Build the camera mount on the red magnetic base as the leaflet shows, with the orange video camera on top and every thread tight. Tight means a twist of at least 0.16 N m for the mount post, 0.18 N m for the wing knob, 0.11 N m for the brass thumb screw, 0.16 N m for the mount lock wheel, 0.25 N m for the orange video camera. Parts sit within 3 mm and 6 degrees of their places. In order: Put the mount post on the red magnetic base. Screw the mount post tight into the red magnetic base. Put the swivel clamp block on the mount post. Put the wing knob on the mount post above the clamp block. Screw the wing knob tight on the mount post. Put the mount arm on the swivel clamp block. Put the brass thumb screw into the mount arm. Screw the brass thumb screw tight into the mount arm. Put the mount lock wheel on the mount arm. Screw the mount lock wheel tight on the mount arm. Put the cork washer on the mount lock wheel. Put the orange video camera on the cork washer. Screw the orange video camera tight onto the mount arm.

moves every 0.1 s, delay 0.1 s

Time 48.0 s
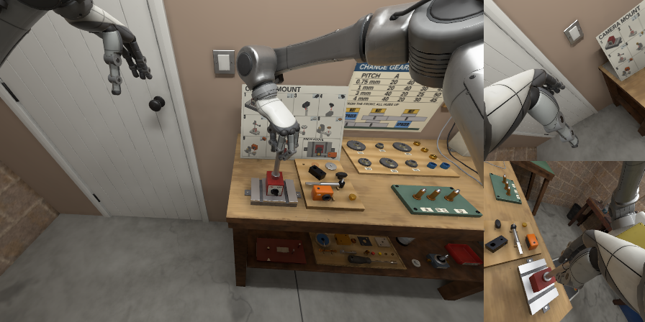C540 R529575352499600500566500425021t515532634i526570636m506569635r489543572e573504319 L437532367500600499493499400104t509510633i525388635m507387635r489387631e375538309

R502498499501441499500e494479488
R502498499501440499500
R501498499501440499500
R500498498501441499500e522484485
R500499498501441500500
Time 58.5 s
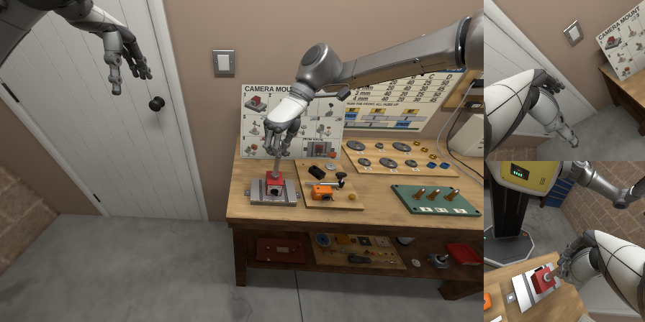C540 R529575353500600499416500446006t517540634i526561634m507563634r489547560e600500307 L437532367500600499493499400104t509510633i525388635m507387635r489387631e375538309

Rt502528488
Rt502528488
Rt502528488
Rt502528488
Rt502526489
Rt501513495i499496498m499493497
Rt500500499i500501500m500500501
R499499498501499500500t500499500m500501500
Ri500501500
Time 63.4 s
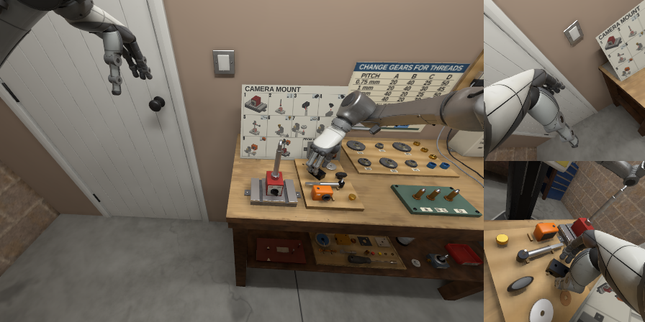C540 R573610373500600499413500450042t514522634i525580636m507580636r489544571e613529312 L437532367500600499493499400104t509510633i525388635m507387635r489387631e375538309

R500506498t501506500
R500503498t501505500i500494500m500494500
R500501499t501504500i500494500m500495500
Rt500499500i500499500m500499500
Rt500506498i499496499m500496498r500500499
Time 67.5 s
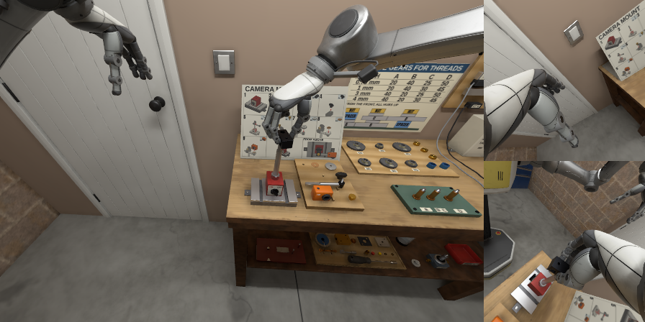C540 R529561349501600503402502482023t515532634i526571635m507570635r489547560e612494295 L437532367500600499493499400104t509510633i525388635m507387635r489387631e375538309

R501501499t501521493
R500501498t501521493
R500503498t501521493
R500504498t501521493
R501503499t501521493
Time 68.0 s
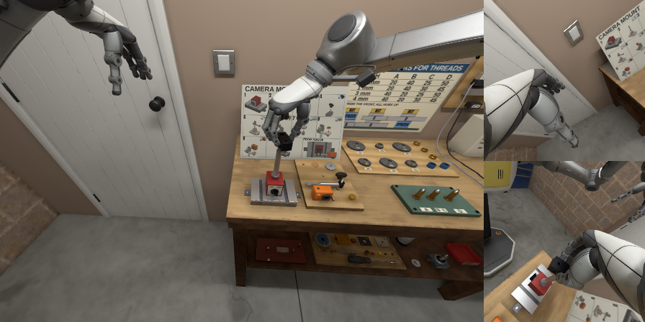C540 R529563349501600503402502482023t515532634i526571635m507570635r489547560e612494295 L437532367500600499493499400104t509510633i525388635m507387635r489387631e375538309

R501502499t501521493
R501502499t502521493
R500502499t502521493
R500502499t502521493
R501503499t502521493
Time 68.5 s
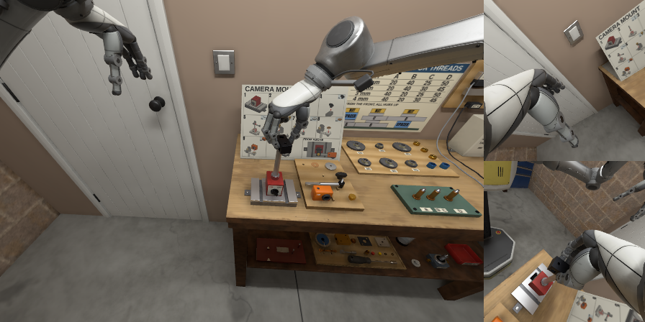C540 R529565349501600503402502482023t515532634i526571635m507570635r489547560e612495296 L437532367500600499493499400104t509510633i525388635m507387635r489387631e375538309

R501504499t502521493
R501504498t502521493
R500504498t502521493
R500504499t502521493
R500503499t502521493
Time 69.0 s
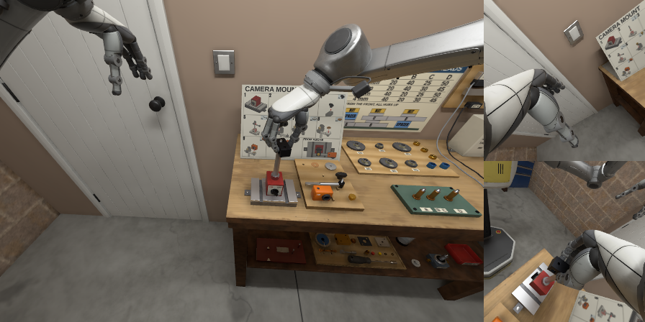C540 R529567349501600503402502482023t515532634i526571635m507570635r489547560e612496296 L437532367500600499493499400104t509510633i525388635m507387635r489387631e375538309

R501502498t502521493
Rt502521493
R501500499t502521493
Rt502521493
R500500499t502521493
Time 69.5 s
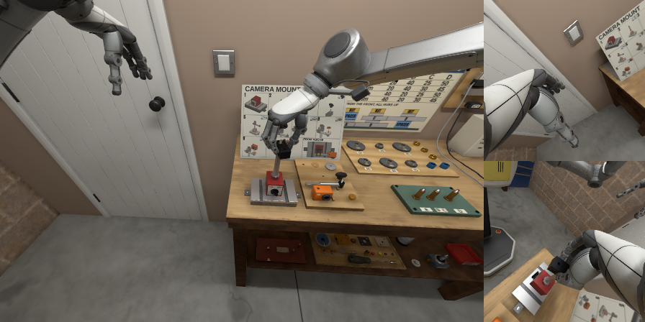C540 R529569349501600503402502482023t516532634i526571635m507571635r489547560e613497297 L437532367500600499493499400104t509510633i525388635m507387635r489387631e375538309

Rt502521493
R501500499t502521493i499490497
Rt502521493
Rt502521493
Rt502521493i498490497
Rt502521493
Rt501516495i499492498m499492497
Rt500505499i500497500m500497499
Rt500499500i501500500m501500500
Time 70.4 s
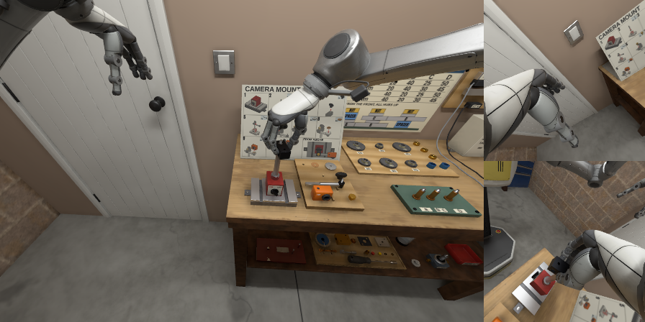C540 R529569349501600503402502482023t515532634i526571635m507571635r489547560e613497297 L437532367500600499493499400104t509510633i525388635m507387635r489387631e375538309

R501500499500499500500i500501500m500501500
R501499499500498500500
R501493499500495500500t500499500i500501500m500501500
R501484499500491500500t500497500i500503500m500503500
R503476500500484499500t499493500i500507500m500507500r500499503
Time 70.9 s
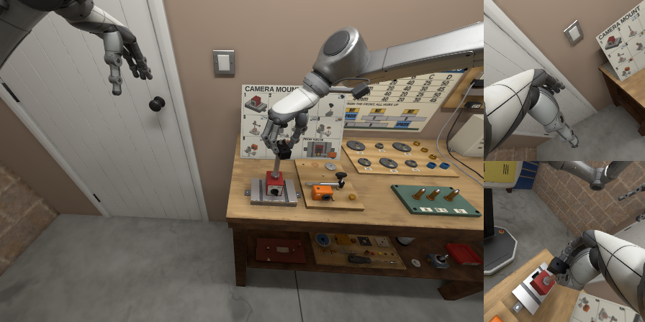C540 R529567349501600503403502477028t515529634i527573636m507573636r489547560e612497297 L437532367500600499493499400104t509510633i525388635m507387635r489387631e375538309

R506471501500476499500i499506500r500497506
R513472502499469499500i499503500m500503500r500497507e480500514
R520477504499463498500r500498507
R525488506499459498500
R528500507499456498500t500502501i500497500m500497500r500500503
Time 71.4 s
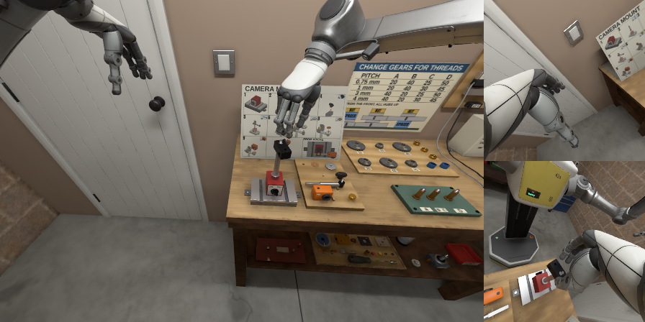C540 R536554351500600504428503431040t514523634i526579636m507579636r489543569e606497302 L437532367500600499493499400104t509510633i525388635m507387635r489387631e375538309

R528511507499453498500t500504499i500497499m500497499
R525518507499452497500t501511498i500494499m499494498r500500499e473513522
R520522506499451497500t500501500i500499500m500499500r500500501e473509518
R517523505499450497500r500500501e473500512
R516523504500450497500t499495501m500502501e475491505
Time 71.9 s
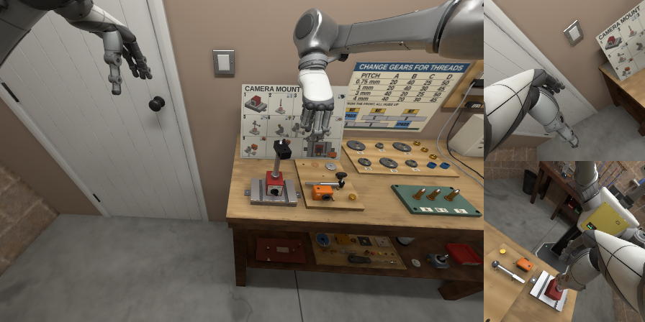C540 R549562354499600502507502400030t515529634i526575635m507575635r489543571e595503312 L437532367500600499493499400104t509510633i525388635m507387635r489387631e375538309

R516522503500450497500e479487501
R516523503500449498500e488491499
R517523504500449498500e498495497
R519522505500450498500e507496495
R521520505500450499500e514496492
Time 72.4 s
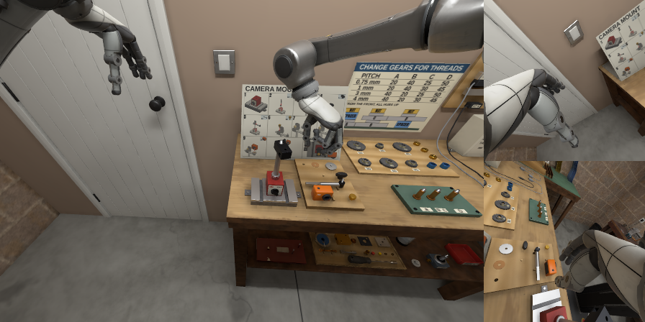C540 R558575357500600501584501446035t514525634i526576635m507576635r489544572e589498312 L437532367500600499493499400104t509510633i525388635m507387635r489387631e375538309

R522519505500449499500e522496488
R523518505500449499500e532502485
R524516506501450499500
R526515507501451500500
R527514507500451500500
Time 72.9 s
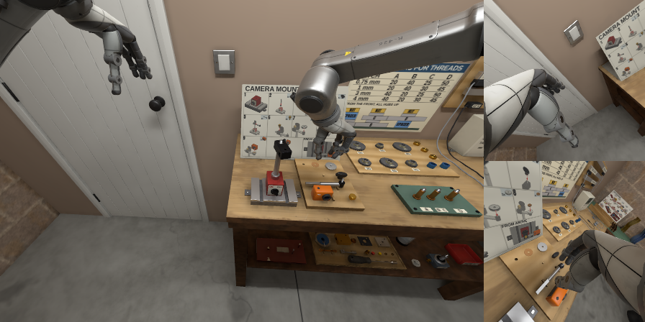C540 R570585361500600500594500535035t514525634i526576635m507576635r489544572e603497304 L437532367500600499493499400104t509510633i525388635m507387635r489387631e375538309

R528514506500451500500
R530515506501452500500e549516464
R530515506501455501500
R529516506501460501500
R527517506501466501500
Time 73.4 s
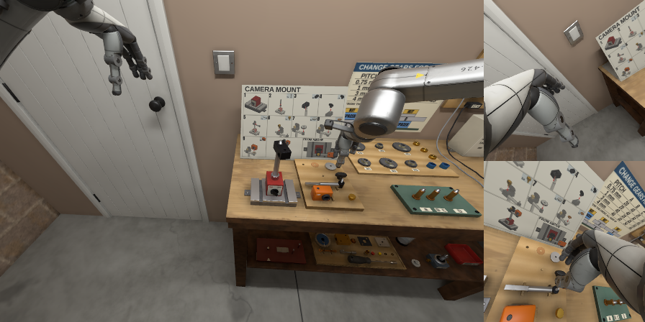C540 R584593365501600499535501594035t514525634i526576635m507576635r489544572e628504286 L437532367500600499493499400104t509510633i525388635m507387635r489387631e375538309

R523517505501473501500
R517516504501479501500
R511513502501486501500
R506510501501491501500
R503506500
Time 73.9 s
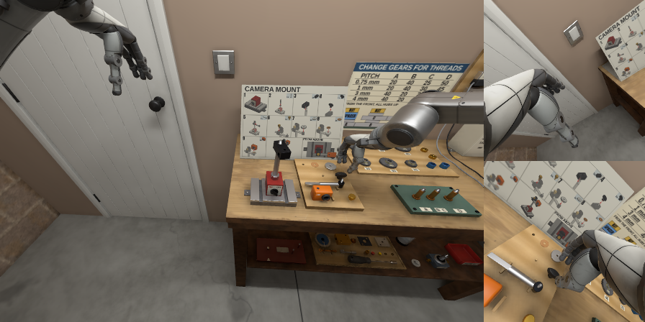C540 R593602368501600499496501600035t514525634i526576635m507576635r489544572e638514277 L437532367500600499493499400104t509510633i525388635m507387635r489387631e375538309

hold
hold
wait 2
R499499499
R498499499
hold
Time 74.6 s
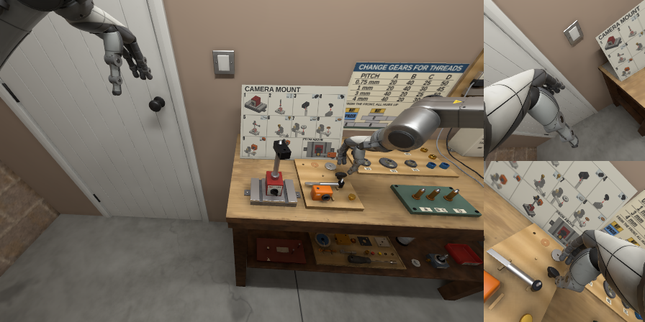C540 R594603368500600500493500600035t514525634i526576635m507576635r489544572e639515277 L437532367500600499493499400104t509510633i525388635m507387635r489387631e375538309

hold
R499499498
hold
hold
R500502499
R500505499
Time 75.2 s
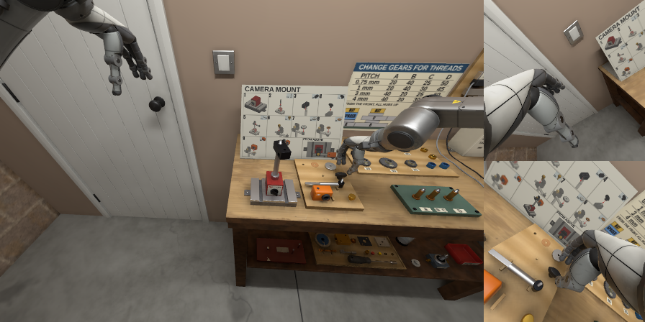C540 R593603368500600500493500600035t514525634i526576635m507576635r489544572e639515277 L437532367500600499493499400104t509510633i525388635m507387635r489387631e375538309

R500510499
R499512499e496502508
R499513498e496502508
R500512499t500502500i500498500m500498500
R500509498t501506500i500495500m500495500
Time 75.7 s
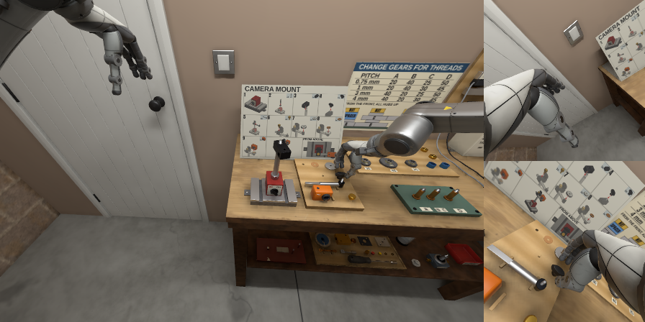C540 R593608368500600500493500600035t514525634i526576635m507576635r489544572e638516279 L437532367500600499493499400104t509510633i525388635m507387635r489387631e375538309

R500505498t501509500i500492500m500491500
R500502499t501505500i500495500m500495500
R499501499t501504500i500495500m500495500
Rt501503500i500496500m500497500
Rt500506498i500496499m500496498r500500499
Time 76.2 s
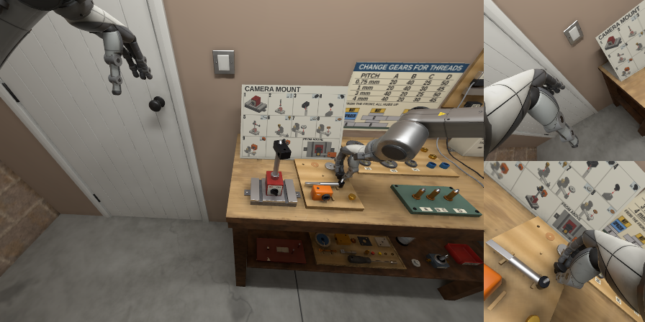C540 R593612368500600500493500600019t516533634i526568636m507568636r489544572e638517280 L437532367500600499493499400104t509510633i525388635m507387635r489387631e375538309

R500499499t502517494i499491497m500492496r500500497
Rt502524491i498488496m499489495
Rt502521492i498489496m499491496r500500497
Rt502521493i498488496r500500497
Rt501520493i498489496r500500497
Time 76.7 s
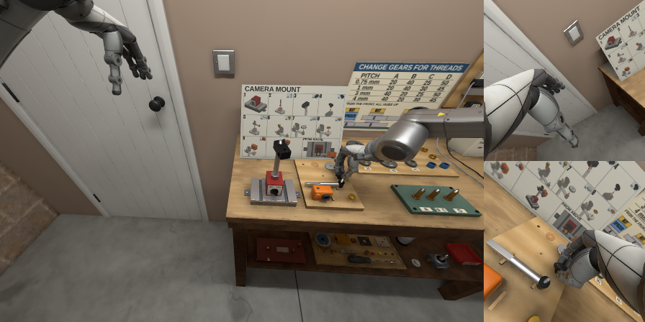C540 R593612368500600500493500600012t516537633i526566635m506564634r489544568e638517280 L437532367500600499493499400104t509510633i525388635m507387635r489387631e375538309

Rt501518494m500492497r500500497
R499498499t501516495i498491497m500493498r500501497
R497494499500501500500t501515495r500501497
R494488499500503500500t501515495m500494497r500501497
R488482498500506500500t500515495m500494497
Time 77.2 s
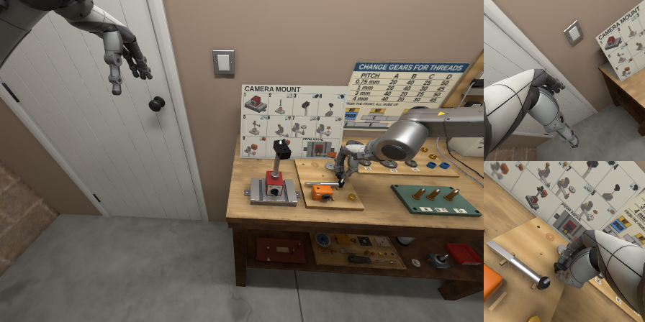C540 R593611368500600500494500600012t516536634i526566635m506564635r489544563e638517280 L437532367500600499493499400104t509510633i525388635m507387635r489387631e375538309

R481478497500510500500t500515495r500501498
R474473496500516500500t500515495
R469469496500521499500t500514495i499492497r500502499
R466466495500526499500t500514495e468474524
R464465494500531499500t500514496
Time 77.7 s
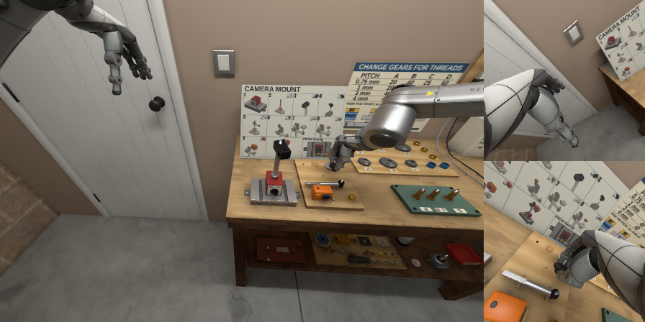C540 R582599367499600500517500598012t516536633i526566635m506564634r489546560e632510284 L437532367500600499493499400104t509510633i525388635m507387635r489387631e375538309

R464465492500534499500t500514496
R464466492499535499500t500514496m500495498
R465468491499535499500t500515495
R465469490499536500500t500515495e447480525
R464469488499536500500t500515495
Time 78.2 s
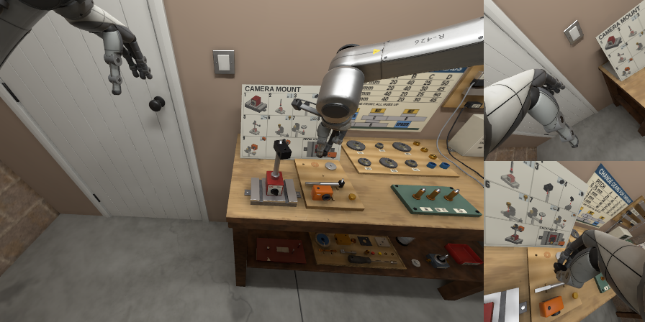C540 R564581363500600501571500571012t516536634i526565635m507564634r489547560e611496298 L437532367500600499493499400104t509510633i525388635m507387635r489387631e375538309

R464469488499535499500t500514495
R464470487499533499500t500514495
R464471486499531500500t500514496e453491512
R465474487499526500500t500514496e453486505
R468477488499521500500t500514496e457487502
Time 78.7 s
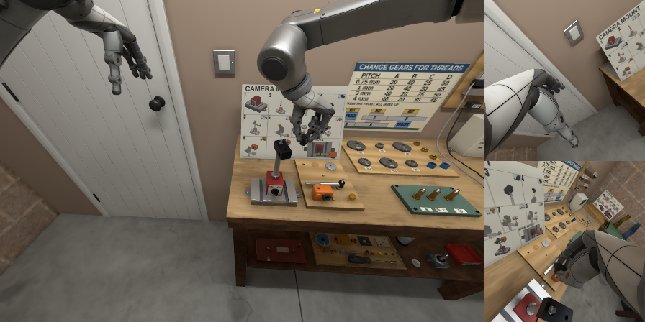C540 R545565357500600501599500516012t516536634i526565635m507564634r489547560e586488306 L437532367500600499493499400104t509510633i525388635m507387635r489387631e375538309

R472482489499516500500t500515495e463489500
R477488492500512500500t500514495e469492499
R483494495500507501500t500514495e477497501
R489499497500504501500t499514495
R495501498t499514496
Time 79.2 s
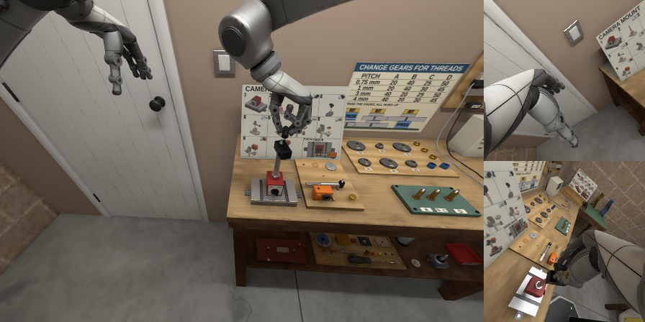C540 R531557353501600500599499488012t516536634i526565635m507564634r489547560e568482305 L437532367500600499493499400104t509510633i525388635m507387635r489387631e376538309

Rt499514496
Rt499514496
Rt500515495i498492498m500494498
Rt500515495
Rt499515495i498491498
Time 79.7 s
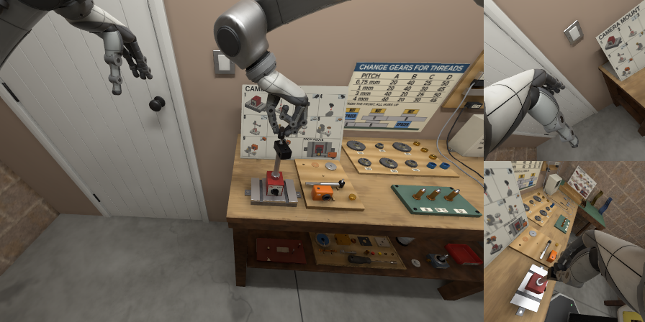C540 R529558353500600500599500486012t516536634i526565635m507564635r489547560e567482306 L437532367500600499493499400104t509510633i525388635m507387635r489387631e376538309

R502499499t499515495
R503499499t499515495i499491497
Rt499515495
Rt499515495
Rt499515495
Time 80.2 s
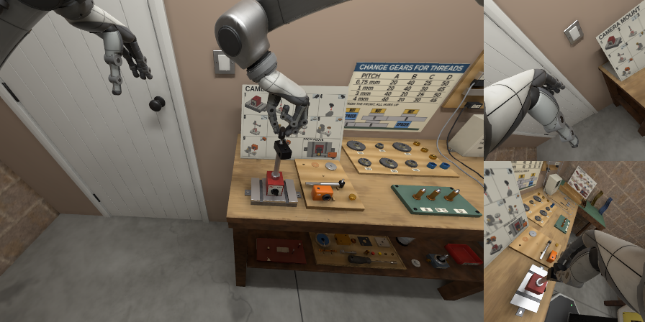C540 R529558353500600500599500487012t516536634i526565635m507564635r489547560e567482305 L437532367500600499493499400104t509510633i525388635m507387635r489387631e375538309

Rt499515495
R501500498500502500500t499515495
R502500497500505500500t499515495
R502500497500508500500t499515495
R501500497500509500500t499515495
R501501498500507500500t499515495
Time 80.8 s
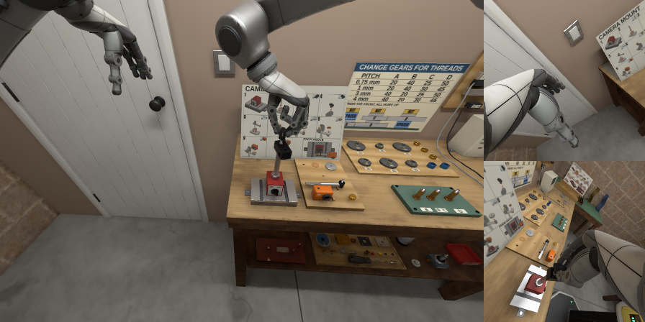C540 R530558352500600500598500480012t516536634i526565635m507564635r489547560e567483306 L437532367500600499493499400104t509510633i525388635m507387635r489387631e376538309

R501502498t499515495
R501503498500501500500t499515495
R501503498t499515495
Rt499515495
R502501499t499515495
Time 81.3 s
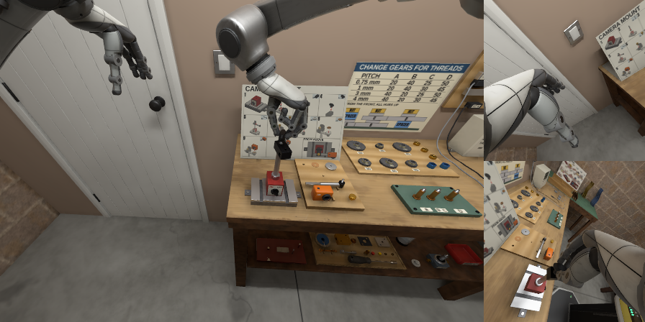C540 R530559352500600500596500474012t516536634i526565635m507564635r489547560e567484307 L437532367500600499493499400104t509510633i525388635m507387635r489387631e376538309

Rt499515495
Rt499515495
Rt499516495
Rt499516495
Rt499516495
Rt499516495
Rt499516495
Rt499516495
R501499498500501500500t499516495
R501499498500511500500t499516495
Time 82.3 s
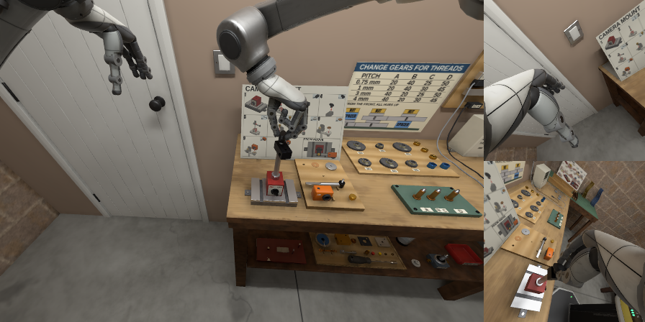C540 R530560352500600500596500474012t516536634i526564635m507563635r489547560e567484307 L437532367500600499493499400104t509510633i525388635m507387635r489387631e376538309

R501499498500524500500t499516495
R500499499500538500500t499516495
R500499499500548501500t499516495e500518513
R501500499500553501500t499517494m499493497
R501500499500554501500t499516495
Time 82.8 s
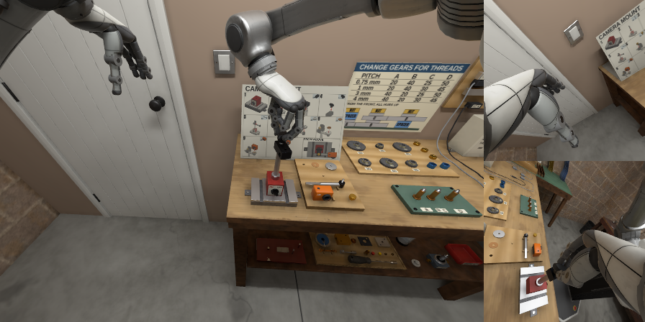C540 R529560352500600500570500429011t516536634i526564635m507564635r489547560e566489311 L437532367500600499493499400104t509510633i525388635m507387635r489387631e376538309

R501500499500554501500t499516494i498492497e520510505
R501500500500554501500t499516494
R501500500500554501500t499516494e538507497
R501500500501555501500t499516495e549510494
R502500500501555501500t499516495
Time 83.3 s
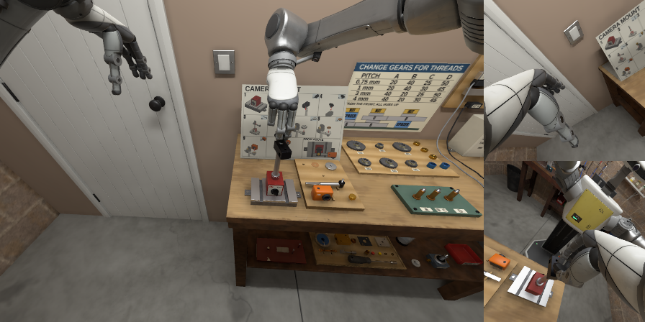C540 R528560353501600500478500402011t516536634i526564635m506563635r489547560e579493312 L437532367500600499493499400104t509510633i525388635m507387635r489387631e375538309

R502499500501555502500t499516495
R502500500501554502500t499516495e547498475
R502500500501554502500t499516495
R503500500501555501500t499516495e537492469
R502500500502555501500t499516495e530490469
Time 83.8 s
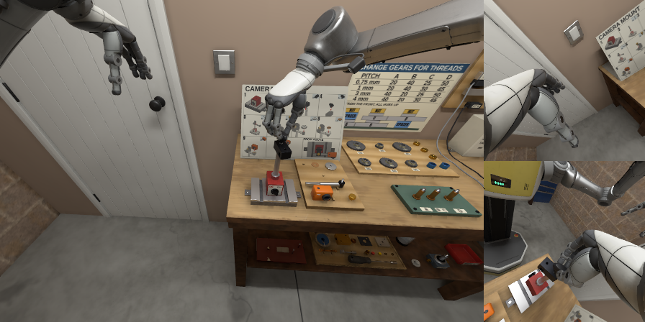C540 R528560354501600500406501467011t516537634i526564635m506563635r489547560e603491300 L437532367500600499493499400104t509510633i525388635m507387635r489387631e375538309

R502499500502554501500t498515495e520486469
R502498499502554501500t498516495
R502497499502547501500t498515495
R501496499502537500500t498515495
R501496499501522500500t498515495
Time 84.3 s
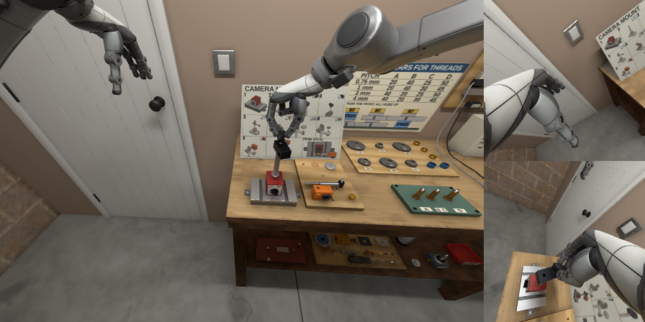C540 R529560354500600500420500559011t516537634i526565635m506563635r489547560e606477282 L437532367500600499493499400104t509510633i525388635m507387635r489387631e375538309

Rt498516495m500493497
Rt498516495i499493498
Rt498516494
Rt498513496i499494499m500494498
R501500498t499505498i499497499m500498499
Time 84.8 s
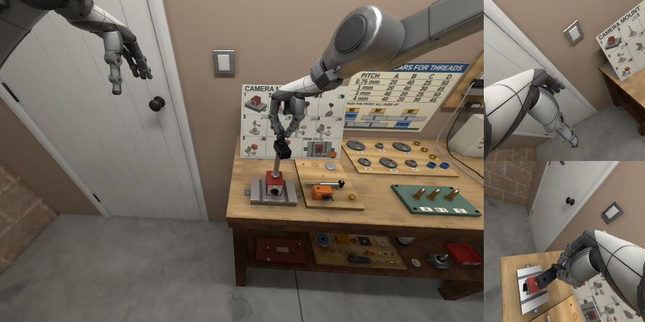C540 R529559354500600501433499574009t516538634i526563635m507563635r489547560e599470277 L437532367500600499493499400104t509510633i525388635m507387635r489387631e375538309

R501501498t500499500i500500499m500500499
R500503497i500501499m500501500
R500503497500499500500t500499500
R500503497499498500500t500499500i500501500m500501500
R501502497499497500500t500498500i500502500m500502500
R501502498500489500500t499494500i500507501m500508500r500499502e518519513
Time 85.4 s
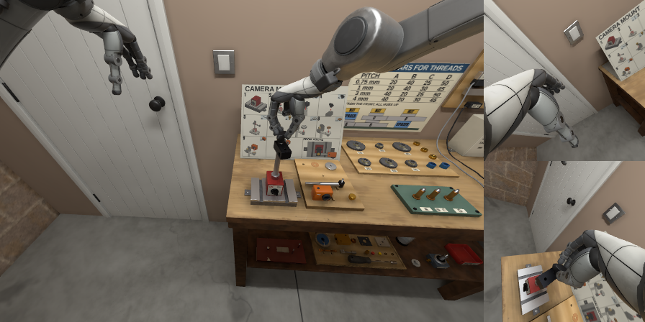C540 R529560354500600501432499573013t516535634i526565634m507564635r489547560e600471278 L437532367500600499493499400104t509510633i525388635m507387635r489387631e375538309

R501501498500476500500t498490500i500512501m500513501r500497506
R502500499500461500500t498489500i500514500m500514500r500497507
R503500500499449500500t498490500i500512500m500511500r500498507
R502500500499443500500i500506500r500499505
R500499500499440501500
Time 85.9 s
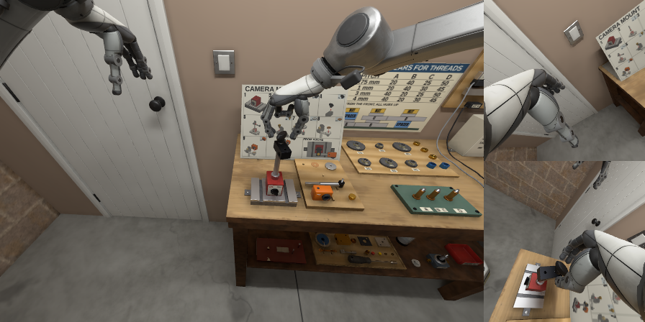C540 R529560353501600501404501528042t514523634i526581635m507580635r489544568e612488289 L437532367500600499493500400104t509510633i525388635m507387635r489387631e375538309

R499499499499440501500r500500502e472529543
R499499499499440500500t500499500
R499499498499440500500
R499499499499441499500
R500499499499441499500e447509527
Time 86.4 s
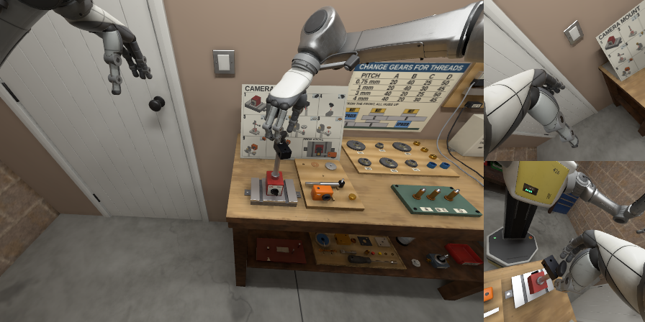C540 R529560353499600501432500427047t513519634i526583635m507583635r489543571e600503309 L437532367500600499493499400104t509510633i525388635m507387635r489387631e375538309

R500499499500440498500
R499499498500440498500e451495512
R498499498500441498500e450476499
R499498498500441498500e453464488
R500498497500440498500e463464483
